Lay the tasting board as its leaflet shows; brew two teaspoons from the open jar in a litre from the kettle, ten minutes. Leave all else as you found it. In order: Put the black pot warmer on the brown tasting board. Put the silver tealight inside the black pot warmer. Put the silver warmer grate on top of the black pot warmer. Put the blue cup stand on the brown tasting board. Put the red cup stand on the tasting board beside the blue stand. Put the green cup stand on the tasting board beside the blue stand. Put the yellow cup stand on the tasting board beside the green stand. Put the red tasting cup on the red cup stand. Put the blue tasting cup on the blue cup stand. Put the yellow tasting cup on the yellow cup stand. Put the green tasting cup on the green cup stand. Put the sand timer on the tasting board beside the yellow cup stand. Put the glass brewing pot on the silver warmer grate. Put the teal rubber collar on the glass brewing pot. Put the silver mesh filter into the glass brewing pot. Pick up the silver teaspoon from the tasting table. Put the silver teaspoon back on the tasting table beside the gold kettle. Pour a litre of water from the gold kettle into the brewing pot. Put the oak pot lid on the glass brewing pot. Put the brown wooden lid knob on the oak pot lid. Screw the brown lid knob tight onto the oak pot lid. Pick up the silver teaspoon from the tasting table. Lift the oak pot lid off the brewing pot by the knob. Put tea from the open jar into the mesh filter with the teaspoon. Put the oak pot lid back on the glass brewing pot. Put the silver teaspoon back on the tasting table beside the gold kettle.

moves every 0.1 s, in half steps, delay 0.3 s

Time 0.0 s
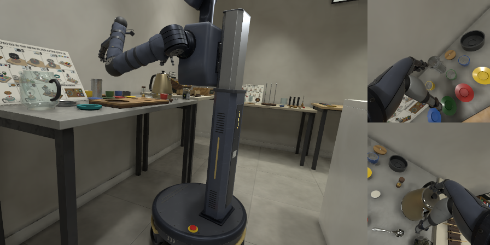C511 R467467648500600500418500557096t515488623i521606624m504606625r487607622l472604602e551465649 L388474570500600500582500443096t515512623i521394624m504394625r487393622l472396602e415487505

hold
R500496500 L500496500
R500484500e500484500 L500484500e500484500
R500468500e500468500 L500468500e500468500
R502456499e498458501 L502454499e500458500
R502448499e496454500 L502446499e498452504
R500454500e496458500 L500454500e499458503
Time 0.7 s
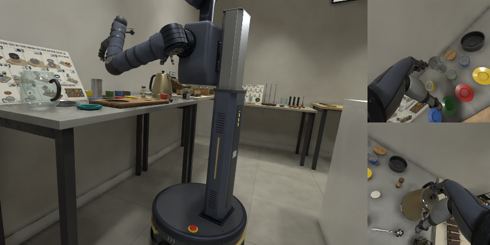C511 R466464648500600500418500557096t515488623i521606624m504606625r487607622l472604602e551463649 L388471570500600500582500443096t515512623i521394624m504394625r487393622l472396602e415485505

R500462500e500464500 L500464500e500464500
R499468498e502466499 L500468500e501466497
R500460500e500460500 L499460498e499460498
R500460500e500460500 L499460498e500462500
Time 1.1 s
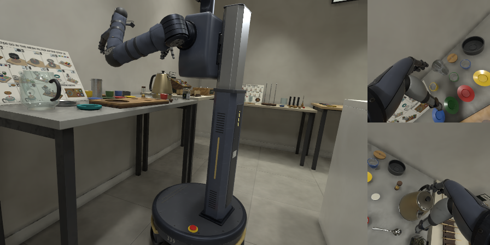C511 R467453648500600500418500557096t515488623i521606624m504606625r487607622l472604602e550452649 L388460570500600500582500443096t515512623i521394624m504394625r487393622l472396602e415473506

R502462499e500464500 L502464499e500464500
R500466500e502466499 L500468500e502466499
R500468500e504464500 L500468500e502466496
R500476500e507468500 L500476500e502474496
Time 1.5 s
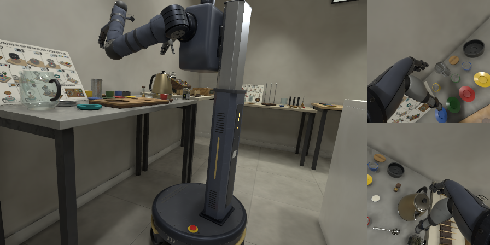C511 R467446648500600500418500557096t515488623i521606624m504606625r487607622l472604602e550446649 L388453570500600500582500443096t515512623i521394624m504394625r487393622l472396602e415467505

hold
hold
hold
hold
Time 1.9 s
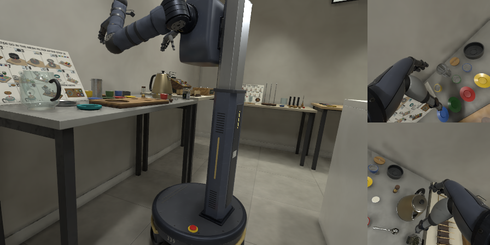C511 R467440648500600500418500557096t515488623i521606624m504606625r487607622l472604602e551438649 L388447570500600500582500443096t515512623i521394624m504394625r487393622l472396602e415460505

hold
R501498497 B500500502
B500500512
B500500529
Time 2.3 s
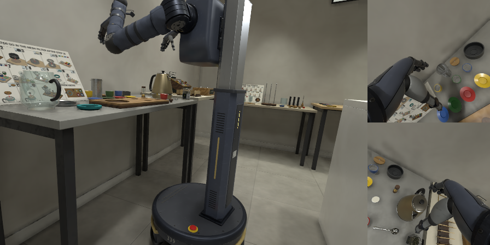C511 R466440648500600500418500557096t515488623i521606624m504606625r487607622l472604602e551438649 L388447570500600500582500443096t515512623i521394624m504394625r487393622l472396602e415460505

R496500498 L498500497 B500500546
L496500493 B500500556
R496498493 B500500559
B500500555
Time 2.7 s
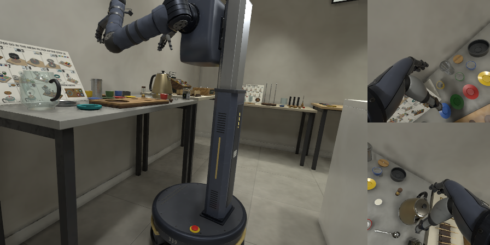C511 R459440644500600500415500552096t515488623i521606624m504606625r487607622l472604602e545438649 L385447562500600500585500448096t515512623i521394624m504394625r487393622l472396602e416460500

L503498501 B500500545
B500500528
R503500505 L502500503
R504500507 L502500506
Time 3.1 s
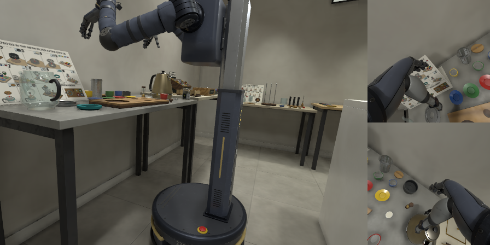C511 R435440627500600500406500535096t515488623i521606624m504606625r487607622l472604602e516438649 L377447532500600500594500465096t515512623i521394624m504394625r487393622l472396602e420460476

hold
hold
hold
hold
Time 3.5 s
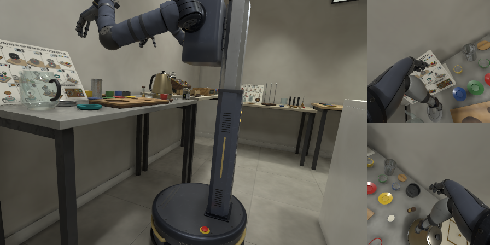C511 R433440626500600500406500534096t515488623i521606624m504606625r487607622l472604602e514438649 L377447530500600500594500466096t515512623i521394624m504394625r487393622l472396602e421460474

hold
hold
hold
hold
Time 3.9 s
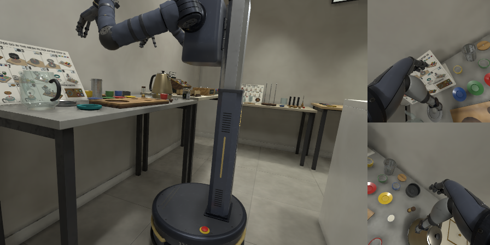C511 R433440626500600500406500534096t515488623i521606624m504606625r487607622l472604602e515438649 L377447530500600500594500466096t515512623i521394624m504394625r487393622l472396602e421460475

R497502495496500500500
R495506492491500501500
R491512486485500502500
R488514481479500504500e511506503
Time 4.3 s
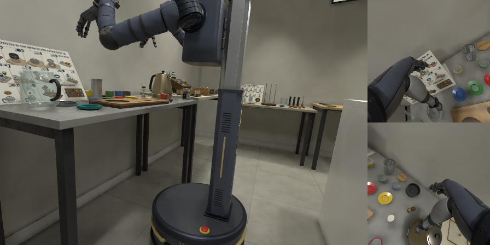C511 R433440625500600499406500534096t515488623i521606624m504606625r487607622l472604602e515438649 L377447530500600500594500466096t515512623i521394624m504394625r487393622l472396602e421460475

R487516475472500504500e514504503
R485516469465502505500e510508501
R484516463458504505500e510512501
R482510457451504505500e513512501
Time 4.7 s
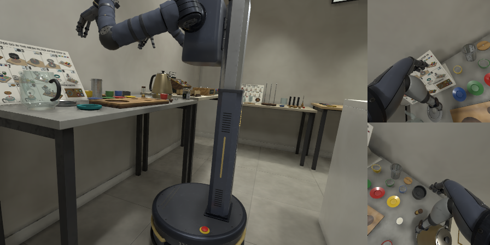C511 R431443621498599483406504533096t515488623i521606624m504606625r487607622l472604602e516439649 L377447530500600500594500466096t515512623i521394624m504394625r487393622l472396602e421460475

R482502450446506504500e513512501
R486492445439508501500e510512501
R489480441433508499500e510512501
R489468441430508497500e510510501
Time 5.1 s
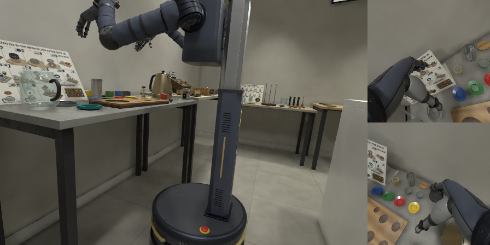C511 R427445610494586449407513533096t515488623i521606624m504606625r487607622l472604602e518442649 L377447530500600500594500466096t515512623i521394624m504394625r487393622l472396602e421460475

R489458445425510493500e506514498
R487448454418512490500e506514498
R488438465413512486500e506514498
R486430481410514481500e506514498
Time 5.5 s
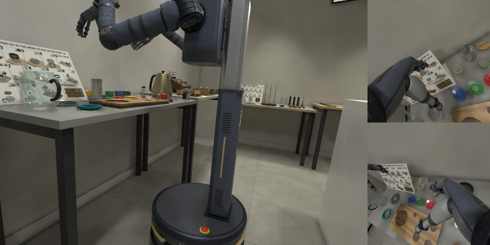C511 R424437595491548413410533527096t515488623i521606624m504606625r487607622l472604602e520445649 L377447530500600500594500466096t515512623i521394624m504394625r487393622l472396602e421460475

R480426498407516476500e506512498
R474428519402516472500e506514498
R469434541397516468500e509514499
R464446563394516463500e509512499
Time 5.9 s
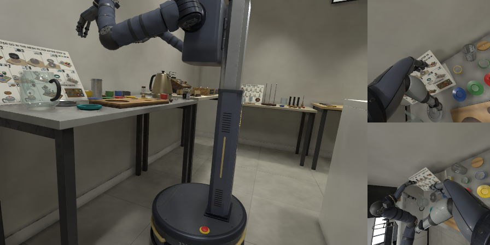C511 R420419590483485403418558505096t515488623i521606624m504606625r487607622l472604602e521447649 L377447530500600500594500466096t515512623i521394624m504394625r487393622l472396602e421460475

R458462580392516459500e508516497
R456482596391516458500e510520496
R454506607389516454500e508514497
R455532613387514453500e511514498
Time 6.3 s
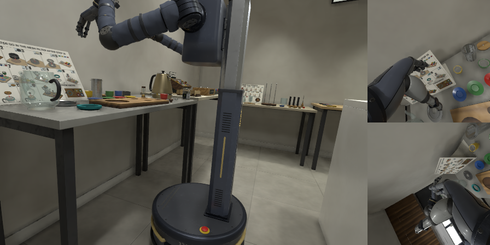C511 R411405605460428444435566462096t515488623i521606624m504606625r487607622l472604602e522450648 L377447530500600500594500466096t515512623i521394624m504394625r487393622l472396602e421460475

R460556613387514453500e510518496
R466580607390514453500e507518496
R473594593391512455500e508512497
R481600571391510458500
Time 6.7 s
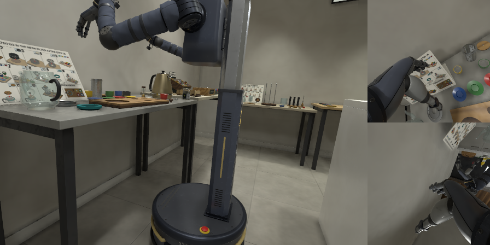C511 R401409629433427507447541426096t515488623i521606624m504606625r487607622l472604602e524453648 L377447530500600500594500466096t515512623i521394624m504394625r487393622l472396602e421460475

R487596546393506461500
R488588522398504465500e495510496
R490582504400504466500e487514494
R488584489399506464500e481514493
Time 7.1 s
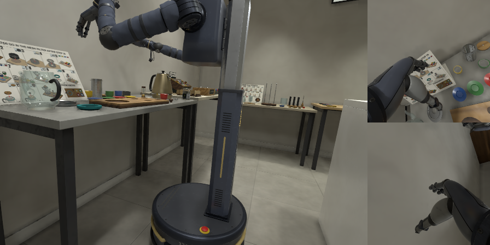C511 R395435650418490556446484418096t515488623i521606624m504606625r487607622l472604602e525456647 L377447530500600500594500466096t515512623i521394624m504394625r487393622l472396602e421460475

R487586482405510458500e471510492
R491584482424512454500e466506491
R495574484443514455500e463502490
R499564484456516457500e461498491
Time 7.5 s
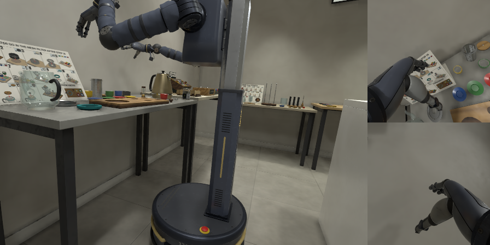C511 R393454649425546547434450443096t515488623i521606624m504606625r487607622l472604602e523458646 L377447530500600500594500466096t515512623i521394624m504394625r487393622l472396602e421460475

R504556483464516459500
R508550483471516462500
R511540484473514465500
R514534484477514467500
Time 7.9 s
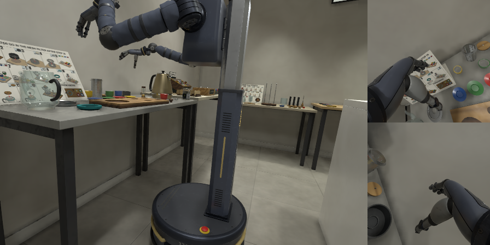C511 R393471645452584525413458472096t515488623i521606624m504606625r487607622l472604602e515459644 L377447530500600500594500466096t515512623i521394624m504394625r487393622l472396602e421460475

R515528483481512470500
R513522483483512473500
R512516485486510478500
R513512487488508481500
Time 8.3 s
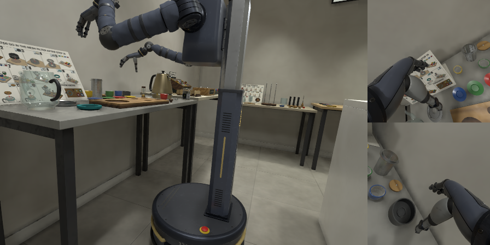C511 R397482640481598510402482490096t515488623i521606624m504606625r487607622l472604602e507458642 L377447530500600500594500466096t515512623i521394624m504394625r487393622l472396602e421460475

R510510489492506484500
R507508493495506489500
R506504494496504493500
hold
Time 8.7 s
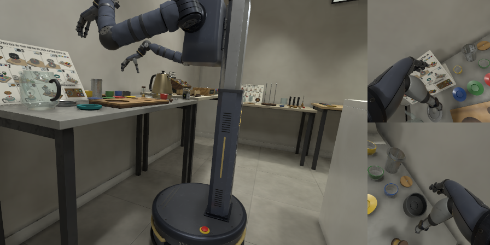C511 R400485637496600502400496498096t515488623i521606624m504606625r487607622l472604602e503457641 L377447530500600500594500466096t515512623i521394624m504394625r487393622l472396602e421460475

R501498497499500498500
hold
R500500500
hold
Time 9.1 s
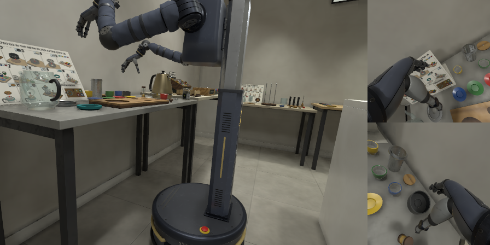C511 R401485636500600500400500500096t515488623i521606624m504606625r487607622l472604602e502457640 L377447530500600500594500466096t515512623i521394624m504394625r487393622l472396602e421460475

R498502501 L502502496
R492512505 L509504487500502500500e500506481
R480526510500502500500 L517510475500506500500e499508461
R468546513500504500500 L530522458500512500500e504520439
R459564517503506501500 L539530442500518500500e509530421
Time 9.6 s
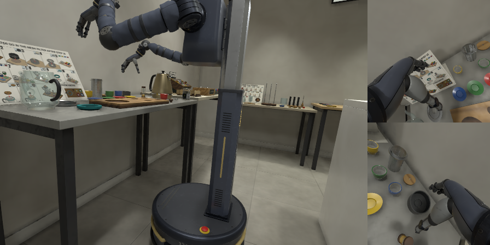C511 R401486636500600500400500500096t515488623i521606624m504606625r487607622l472604602e502457640 L378447530500600500594500466096t515512623i521394624m504394625r487393622l472396602e421460474

R455574519503508501500 L543534433500520500500e513522397
R455576519500508500500 L546536431499522498500e518508378
R458574519500506500500 L549536431501524497500e526496368
R464566518501506502500 L548536434501522497500e536488366
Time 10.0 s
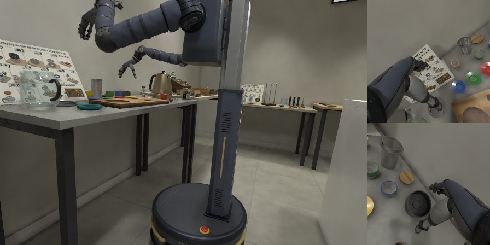C511 R393497640500600500400500503096t515488623i521606624m504606625r487607622l472604602e497459636 L385452520499600500590501456096t515512623i521394624m504394625r487393622l472396602e422464462

R472548513 L545536436501520497500e544482375
R485530507 L542534443501516497500e549490398
R495512503 L531526459499512498500
L518514477500508500500
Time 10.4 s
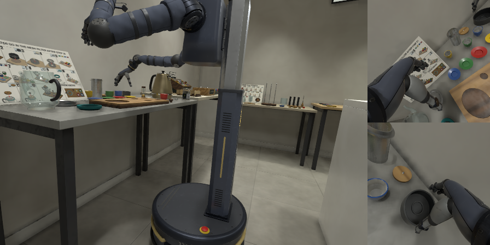C511 R384513643501600499400501508096t515488623i521606624m504606625r487607622l472604602e487462628 L395460505499600500582500442096t515512623i521394624m504394625r487393622l472396602e428464434

R499502503 L508506490
hold
hold
hold
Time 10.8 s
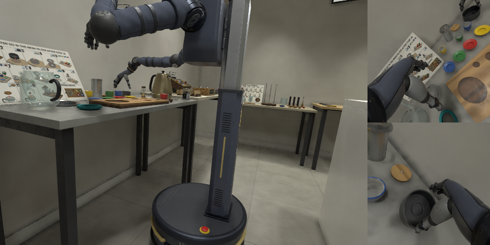C511 R383515644500600500400500508096t515488623i521606624m504606625r487607622l472604602e484463626 L401465497500600500577500436096t515512623i521394624m504394625r487393622l472396602e437463418

Ri500501500
Rt500495498i500506497m500503498r500501500
Rt497487494i500515492m500510494r500506497l500503498
Rt500481488i500519488m500518489r500515491l500507495
Rt501481486i500519486m500518487r500517488l498515488
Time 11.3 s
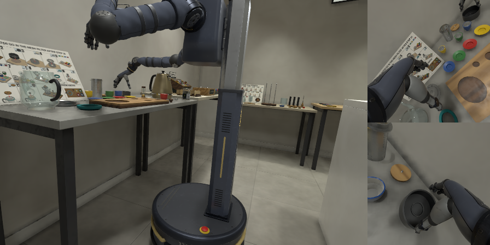C511 R383515644500600500400500508096t515487623i521606624m504607625r487607622l472604602e484463626 L401465497500600500577500436096t515512623i521394624m504394625r487393622l472396602e437463418

Rt499488490i500513489r500516487l498516486
Rt498495494i500507493m500508493
Rt500498498r500506495
Rt502499498m500502498l499504495
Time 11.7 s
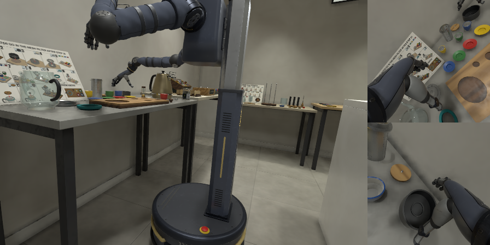C511 R383515644500600500400500508096t515465609i521627610m504626611r487625610l470618592e484463626 L401465497500600500577500436096t515512623i521394624m504394625r487393622l472396602e436463418

R500502500t502501500i500498501m500499501r500500501l500502498
R500512500t501504503i500496503m500498502r500499501
R502522499501502502500t500504504i500495504m500495504r500495504l501497503
R502530499t500503504
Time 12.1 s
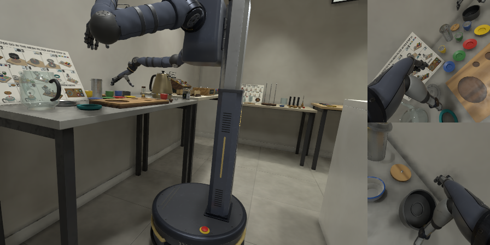C511 R383516644500600500400500508096t515464606i521629608m504630608r487630605l470624585e484463625 L401465497500600500577500436096t515512623i521394624m504394625r487393622l472396602e437463418

R502534499t500503502m500498501r500494505l501496505
R500532500t500499499m500500501r500498501l500500501
R500528500t500503503i500496504m500496504r500496503l501498503
R500518500t500503503l501497503
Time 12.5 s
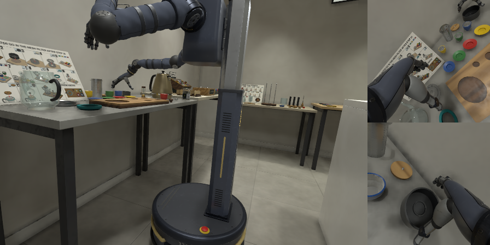C511 R383522644499600500400499509096t515468611i521624611m504626612r487625609l471621588e484465624 L401465497500600500577500436096t515512623i521394624m504394625r487393622l472396602e437463418

R500510500t500504503m500496503
R500504500i500496502l500499501
Rt500508504i500494502m500496501
Rt500502501i500499500m500498501r500498501l500499501
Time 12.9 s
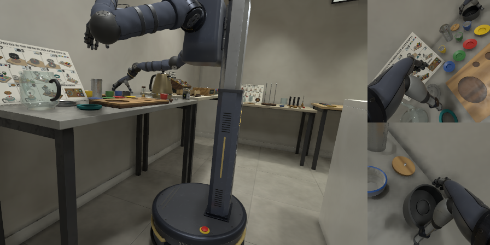C511 R383526644499600501400499509096t515471614i521621615m504622616r487621612l472618592e483466622 L401465497500600500577500436096t515512623i521394624m504394625r487393622l472396602e437463418

Rt500507505i500492506m500490507r500490507l500491507
Rt500499500i500492506m500490507r500489508l500489509
Rt500496497i500488507m500489507r500489507l500489508
Ri500498500m500488503r500487503l501490506
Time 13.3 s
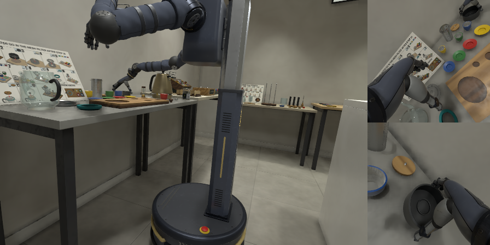C511 R383526644499600501400499509096t515476616i521617617m504618618r488618614l472615594e483466622 L401465497500600500577500436096t515512623i521394624m504394625r487393622l472396602e437463418

Rm500488502r500487501l501490506
Rt500505503i500495502m500501500r500496500l500498501
Rt500510505i500493504m500502500r500502500
Rt499511505i500492504 L500500500
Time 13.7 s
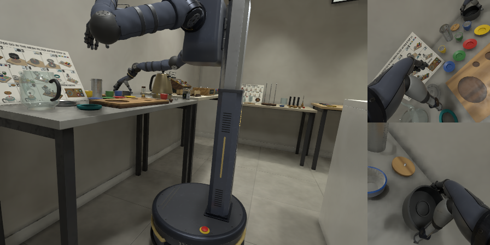C511 R383526644499600501400499509096t516472614i521610622m504606624r488604621l472602603e483466622 L401465497500600500577500436096t515512623i521394624m504394625r487393622l472396602e436463418

Rm500498500r500499501
Rt498506503i499489504m500497501r500496501
Rt498503501i499491503r500497501
Rm501498500
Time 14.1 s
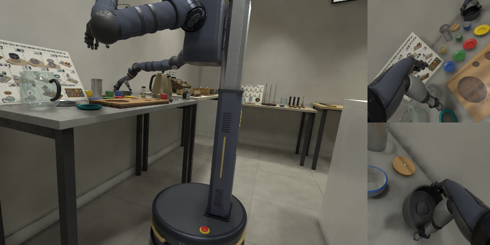C511 R383526644499600501400499509096t516476616i521612622m504608624r487604621l472602603e483466622 L401465497500600500577500436096t515512623i521394624m504394625r487393622l472396602e437463418

hold
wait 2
Ri500495502
hold
hold
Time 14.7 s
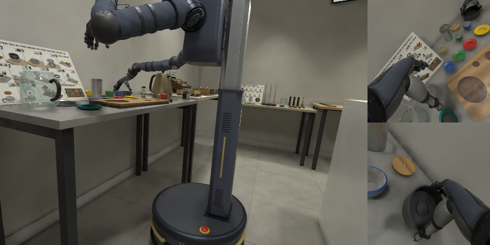C511 R383526644499600501400499509096t515475615i521610622m504608624r487604622l472602603e483466622 L401465497500600500577500436096t515512623i521394624m504394625r487393622l472396602e437463418

hold
hold
hold
hold
hold
R500504500500498500500
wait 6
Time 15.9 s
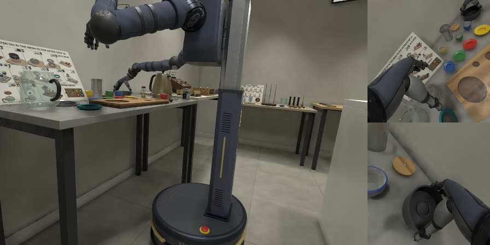C511 R383526644499600501400499508096t515475615i521610622m504608624r487604622l472602603e483466622 L401465497500600500577500436096t515512623i521394624m504394625r487393622l472396602e437463418

hold
hold
hold
hold
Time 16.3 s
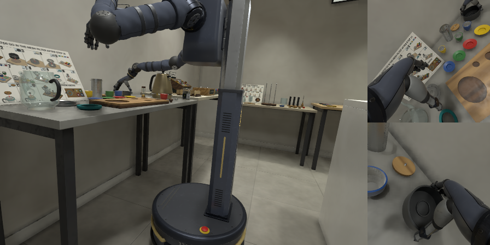C511 R383526644499600501400499508096t515475615i521610622m504608624r487604622l472602603e483466622 L401465497500600500577500436096t515512623i521394624m504394625r487393622l472396602e437463418

hold
hold
Rt499504502i499494502m500498501r501498500
hold
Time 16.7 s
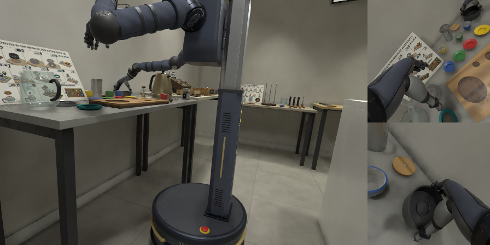C511 R383526644499600501400499508096t515475615i521610622m504608624r487604622l472602603e483466622 L401465497500600500577500436096t515512623i521394624m504394625r487393622l472396602e437463418

hold
Rt499503501i499497501m500499500
Rt500501500i500499500r500499500
Rt500499499i500501499m500501499r500501500l500501499
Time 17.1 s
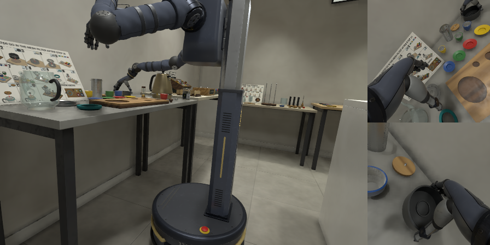C511 R383526644499600501400499508096t515475615i521609622m504608625r488603621l472602603e483466622 L401465497500600500577500436096t515512623i521394624m504394625r487393622l472396602e437463418

Rt500497499i500503499m500503499r500503500l500503498
Rt500496498i500504498m500504498r500503500l500504498
Rt500494496i500506496m500507496r500507498l500508495
Rt500492493i500516487m500517488r500520488l499513490
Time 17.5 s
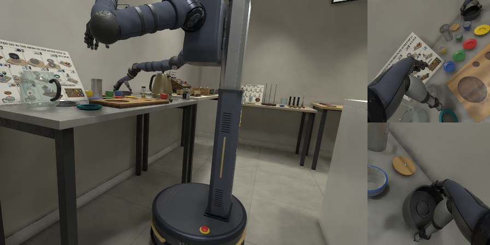C511 R383526644499600501400499508096t516474614i521612621m504609624r488605621l472603603e483466622 L401465497500600500577500436096t515512623i521394624m504394625r487393622l472396602e437463418

Ri500514489r500517488l499512490
Ri500508493l499511489
Rt500500499r500506495l499507493
Rt500502502
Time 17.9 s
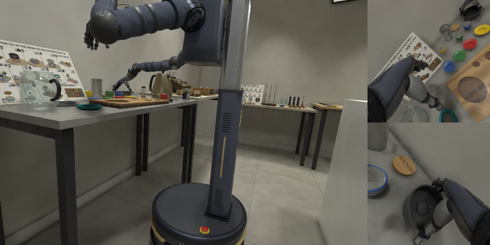C511 R383526644499600501400499508096t516466609i521623613m504622616r487619615l471614595e483466622 L401465497500600500577500436096t515512623i521394624m504394625r487393622l472396602e437463418

R500498500
R500492500
R501478502
R501464502
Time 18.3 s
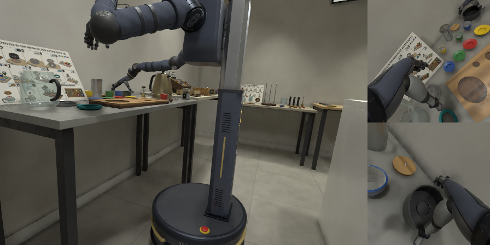C511 R383526644499600501400499508096t516466608i521627610m504628611r487628607l470623586e483466622 L401465497500600500577500436096t515512623i521394624m504394625r487393622l472396602e437463418

R501460502
R500466500
R500480500
hold
